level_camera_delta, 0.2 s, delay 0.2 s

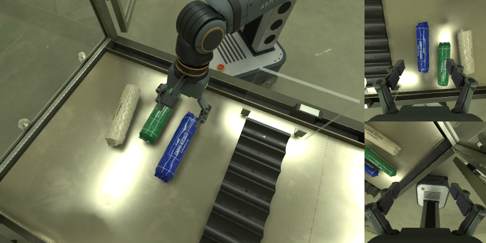R -245 393 643, 14 99 -6, -33 11 94, 106. L -13 468 241, -18 96 -20, -90 -7 43, 92. Camera 698, -1 90 43, 100 1 0

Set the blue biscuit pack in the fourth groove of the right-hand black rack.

R501541501500500500500 L500545500
